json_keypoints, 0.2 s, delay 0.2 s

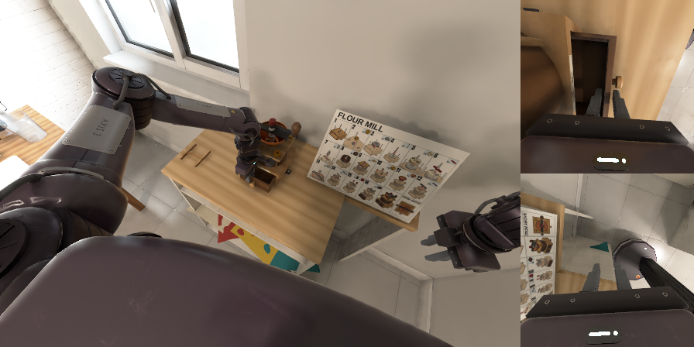R 366 -342 211, 0 1 -100, -99 -17 0, 26. L 507 210 56, -1 0 -100, -98 18 1, 20. Base. Head 20 56. Camera 123 23 713, 52 19 -83, 34 -94 0
{"right": {"points": [366.2, -342.8, 331.5, 388.6, -338.2, 211.4, 343.3, -346.0, 211.5]}, "left": {"points": [508.0, 209.6, 175.6, 487.3, 213.2, 55.8, 526.3, 205.9, 55.4]}, "base": [0.0, 0.0, 0.000], "head": [0.348, 0.977]}

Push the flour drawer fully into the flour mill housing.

{"right": {"points": [365.8, -342.8, 331.7, 388.2, -338.1, 211.6, 342.9, -346.0, 211.7]}, "left": {"points": [473.0, 201.6, 198.6, 437.5, 207.9, 79.0, 506.0, 195.2, 78.3]}, "base": [0.0, 0.1, 0.000], "head": [0.347, 0.977]}
